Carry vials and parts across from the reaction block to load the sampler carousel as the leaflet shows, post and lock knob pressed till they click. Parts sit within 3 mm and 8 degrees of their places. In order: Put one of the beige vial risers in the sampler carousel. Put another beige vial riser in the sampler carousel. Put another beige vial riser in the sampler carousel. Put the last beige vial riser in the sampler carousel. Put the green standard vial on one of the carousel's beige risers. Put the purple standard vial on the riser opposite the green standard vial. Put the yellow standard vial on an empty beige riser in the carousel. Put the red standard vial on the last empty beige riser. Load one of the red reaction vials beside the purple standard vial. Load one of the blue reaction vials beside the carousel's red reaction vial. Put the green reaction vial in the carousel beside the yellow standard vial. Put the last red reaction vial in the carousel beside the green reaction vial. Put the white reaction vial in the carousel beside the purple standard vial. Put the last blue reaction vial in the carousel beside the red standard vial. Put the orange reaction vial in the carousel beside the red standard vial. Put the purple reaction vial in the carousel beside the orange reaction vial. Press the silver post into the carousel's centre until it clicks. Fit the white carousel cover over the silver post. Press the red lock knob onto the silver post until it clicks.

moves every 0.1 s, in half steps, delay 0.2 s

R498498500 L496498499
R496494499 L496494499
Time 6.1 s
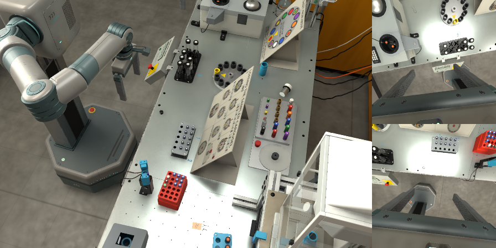C557 R448775478500600499468499405128e399707408 L506769603500600500468500405128e466730673

R498484500e502488500 L496484499e503486496
R496468499e502472500 L498468500e503472496
R498452500e502456500 L498450500e505454495
R496436499e502446500 L496434499e505444493
R496430499e502440502 L496428499e505438493
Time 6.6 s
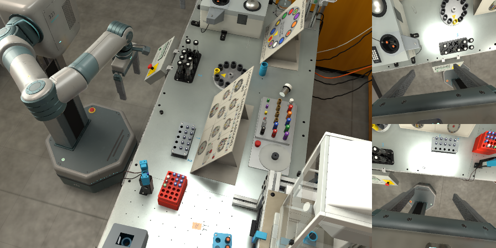C557 R448774478500600499468499405128e399705408 L506768603500600500468500405128e466729673

R496432499e502440502 L496430497e505440493
R498440500e502444500 L498440498e505444495
R498440500e502444500 L498440498e505444495
R498440500e502444500 L498440500e503444496
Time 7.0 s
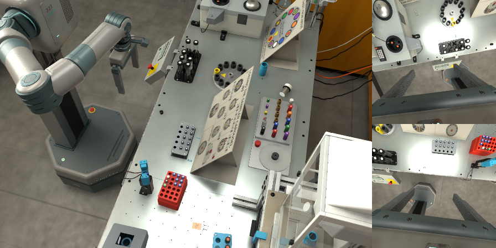C557 R448763478500600499468499405128e399696408 L506757603500600500468500405128e467720673

R496444499e502446500 L496442499e503444496
R496444499e502448500 L496442499e503444496
R496446499e502450500 L496446499e503448496
R498446500e502452500 L496446499e503450496
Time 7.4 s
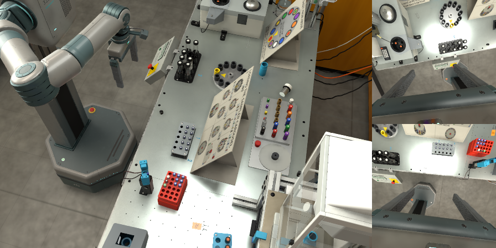C557 R448755478500600499468499405128e399687408 L506749603500600500468500405128e467711673

R498450500e504454501 L498450500e503452496
R498452500e504452501 L498450500e503452496
R496458499e504454499 L498456500e502452498
R496470499e504468499 L496470499e502464498
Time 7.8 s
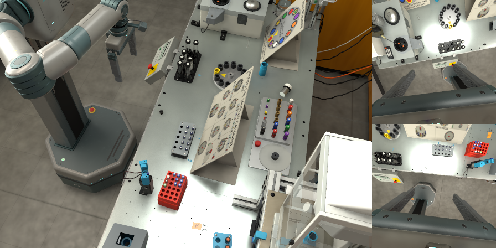C557 R448747478500600499468499405128e398679408 L506741603500600500468500405128e467703673

Re502482498
hold
hold
hold
